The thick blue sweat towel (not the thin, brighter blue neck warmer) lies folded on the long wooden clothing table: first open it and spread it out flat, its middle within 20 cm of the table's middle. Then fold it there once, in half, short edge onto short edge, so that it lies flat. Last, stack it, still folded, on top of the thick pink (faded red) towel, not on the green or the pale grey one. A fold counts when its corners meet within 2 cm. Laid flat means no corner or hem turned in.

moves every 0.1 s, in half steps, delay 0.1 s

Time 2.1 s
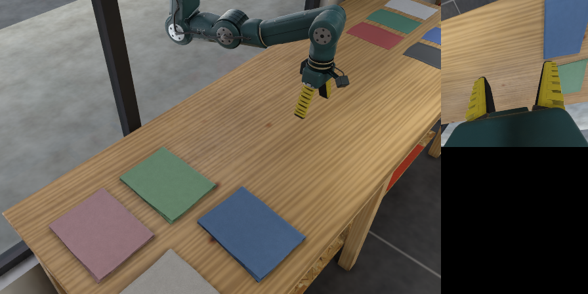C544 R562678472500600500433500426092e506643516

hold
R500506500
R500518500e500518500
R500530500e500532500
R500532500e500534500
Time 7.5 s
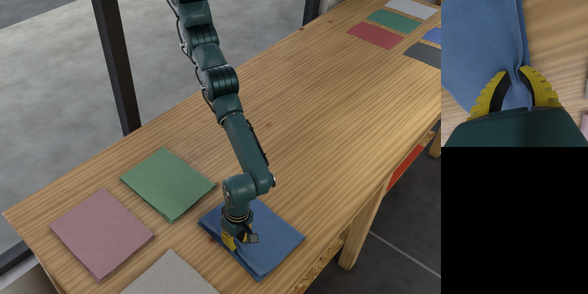C544 R510752410500600500426500432017e498663477

R510502508500500500493
R506504506502500499495
hold
hold
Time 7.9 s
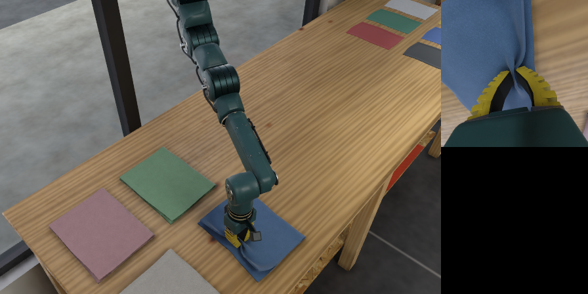C544 R512753412501600500426501432006e498663478

hold
hold
R501502502500500500490
R501500502
R500496500
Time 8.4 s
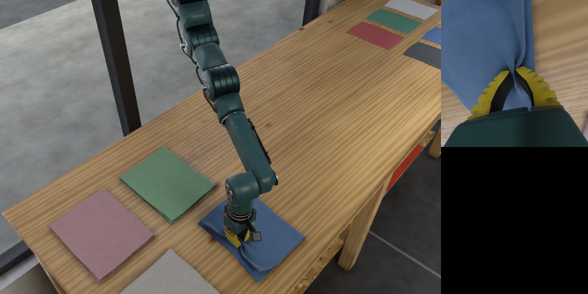C544 R512753412501600500426501432004e498663478

R506474506e494518522
R516438519
R527420538
R539418549501498502500
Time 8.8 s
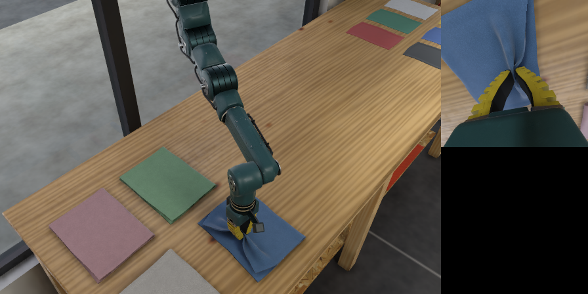C544 R514744415501600500426500432003e497666483

R547432560501498502500
R557448569
R561462575503498501500
R563472579
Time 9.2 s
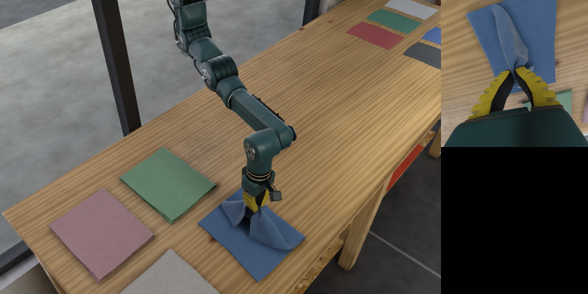C544 R523731426500600499427500432003e497667496

R564484581502498499500
R567496581
R567508581
R566518580502498499500
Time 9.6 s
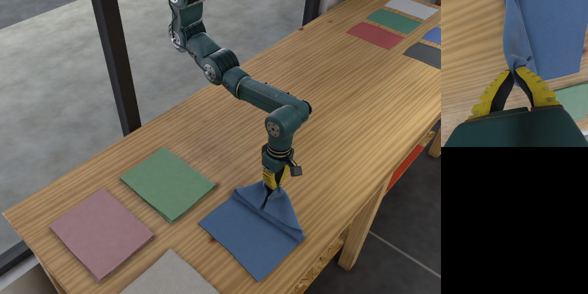C544 R540727446500600500428500431003e498669507

R562530577e507504531
R559544572500498500500e511506526
R552560564
R543574556502498499500
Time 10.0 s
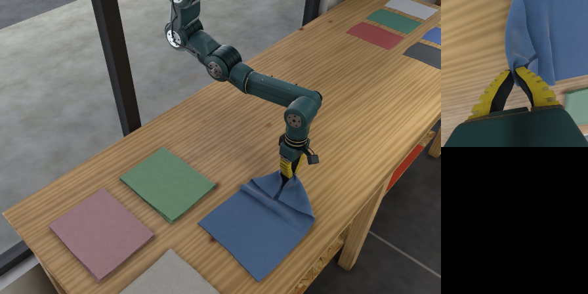C544 R553736462499600500429499430003e500671514

R534570550
R527560554501498497500
R525538566499496498500
R525518581
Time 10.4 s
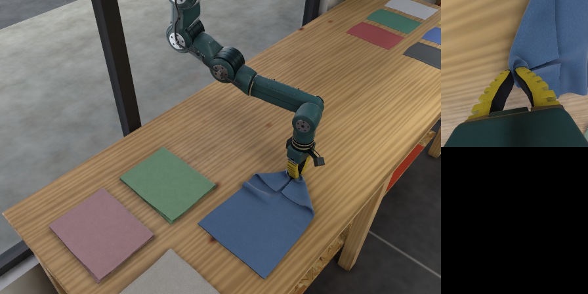C544 R560750474500600500430500429003e502674518

R530504589
R529500592502498499500
R529498592502496499500
R528500590502496499500
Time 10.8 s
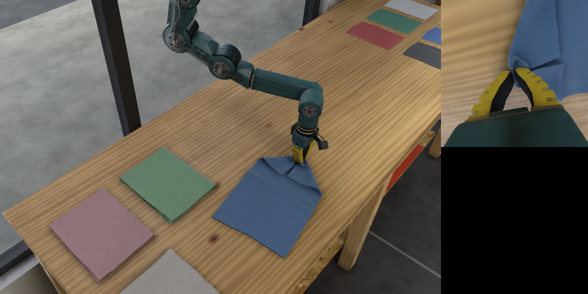C544 R566751494500600500431500428003e501676525

R528500590502496499500
R528500590
R521500571502498499500
R510500533
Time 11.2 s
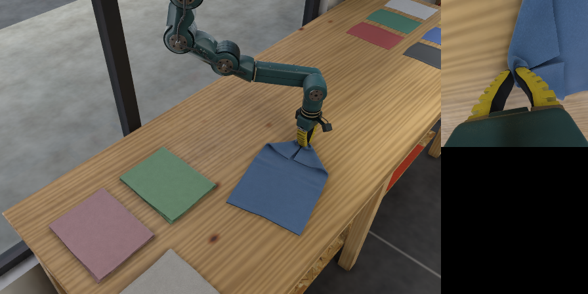C544 R573750514500600500433500426003e501676530

R501500506
hold
hold
hold
hold
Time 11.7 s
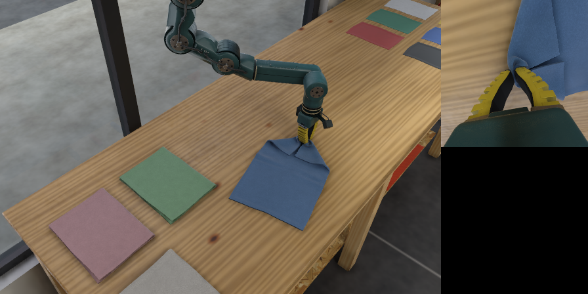C544 R573750516501600500433500426003e501676531

B500503500
B500511500
B500522500
B500533500
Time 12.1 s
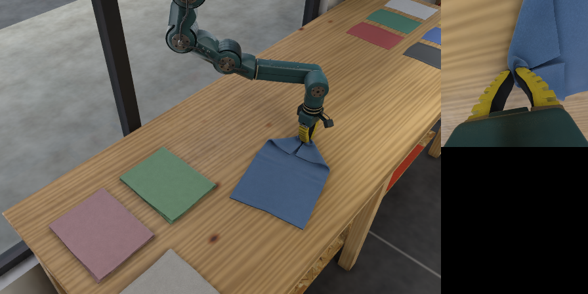C544 R575751518500600500433501426003e503676533

B501542501
B501550501
B500557500
B500562500
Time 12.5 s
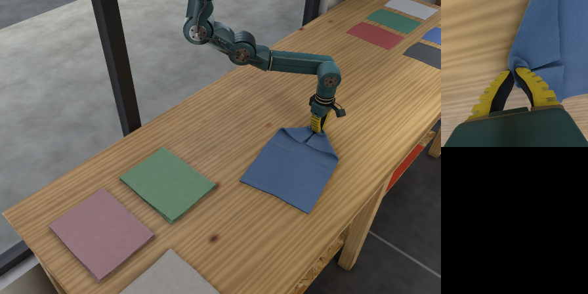C544 R588750533501600500433501426003e515676546

B501565501
B501565501
B501564501
B501562500
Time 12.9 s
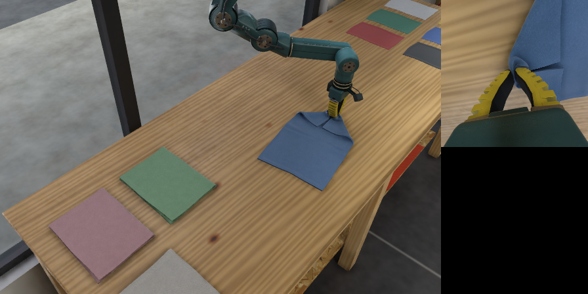C544 R608750554501600500433501425003e534676567

B501558500
B501551500
B500543501
B500535501
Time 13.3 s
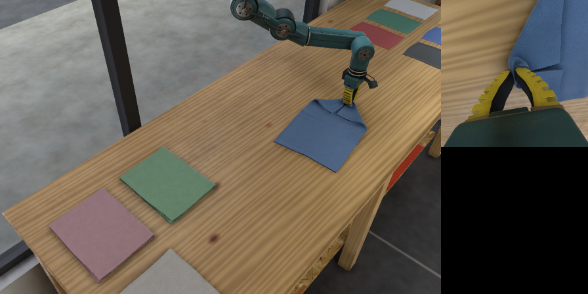C544 R625750572501600500433501425003e551676586

B501525500
B500514500
hold
hold
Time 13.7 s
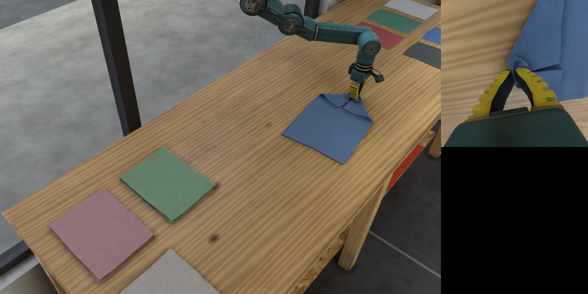C544 R631750580500600500433501425003e559676594

hold
hold
hold
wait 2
R500498500500500500521
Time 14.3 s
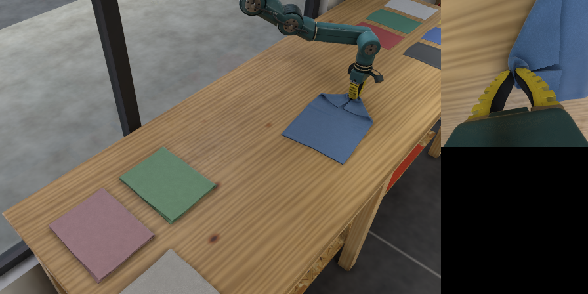C544 R631750579501600500433501425003e559676594

R500496500500500500540
R500494500500500500540
R500492500500500500540
R500488500500500500529
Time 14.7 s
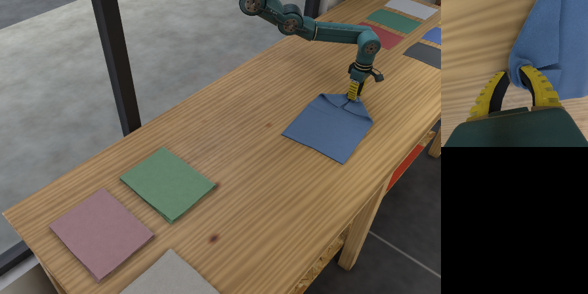C544 R631749579501600500433501425031e559676594

R498478501500500500519
R489450502
R477424504500500500511
R457420507
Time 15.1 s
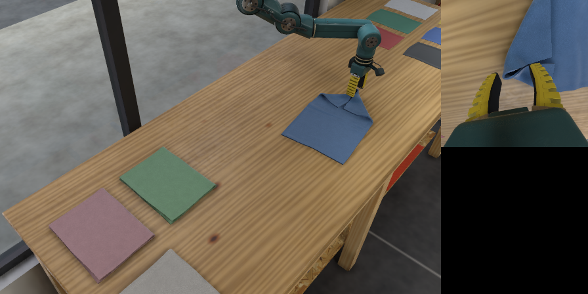C544 R629741580501600500433501425061e556675594

R442428509499500503514
R432434510
R430432511501500502515
R427432511
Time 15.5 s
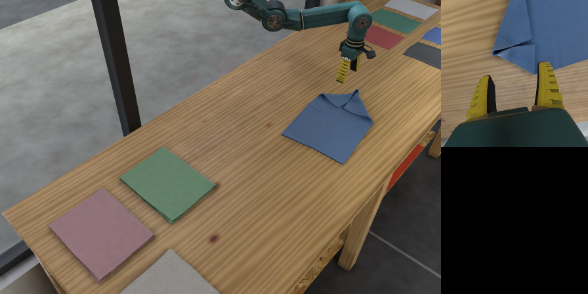C544 R616725582501600500433501425083e544672595

R436436510
R460462507
R485488502500502504500
hold
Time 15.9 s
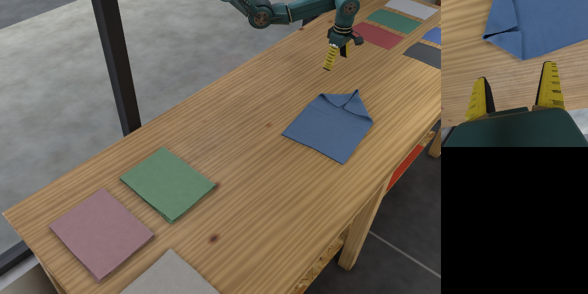C544 R605714583501600500433501425092e532669594

hold
hold
hold
R504522491500486500493
R508544482500470500485
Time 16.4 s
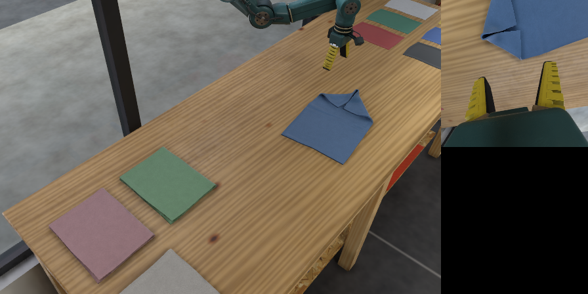C544 R605714583500600500433500426092e532669594

R510552478500466500500
R510550478499468498485
R510550478499468498500
R507552477500466500492
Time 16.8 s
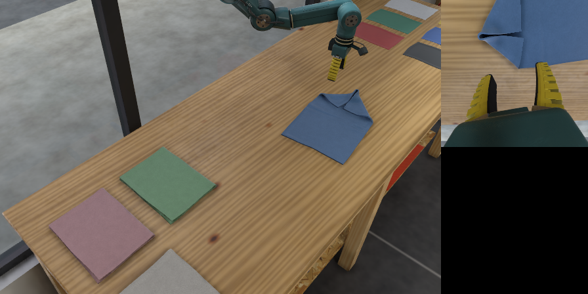C544 R607725579500600500452500412071e534672594

R508550479499466498500
R508550479499468498491
R507550477500468500500
R510550478500468500492
